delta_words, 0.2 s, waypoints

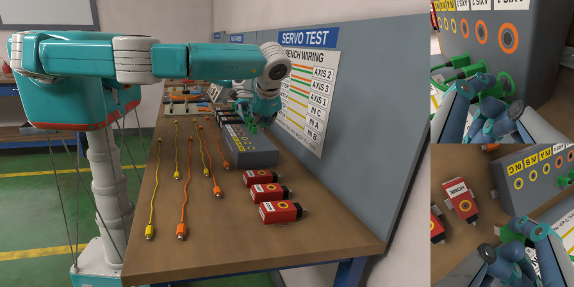R 139 230 688, 5 85 52, 81 -34 48, 0, tips 0 26 79, 18 0 126, 0 19 126, 15 0 92. L 145 346 1092, 12 64 -76, -78 53 33, 0, tips 0 -26 79, 19 0 126, 0 -18 126, 15 0 93. Base. Camera 1256, 0 39 92, 100 0 0

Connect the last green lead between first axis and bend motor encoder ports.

R right 0 tipaway 0 open 1t500498506i488500495m500487495r504500491 L down 3 cw 1t500502505i487500495m500513495r503500491 B499500500
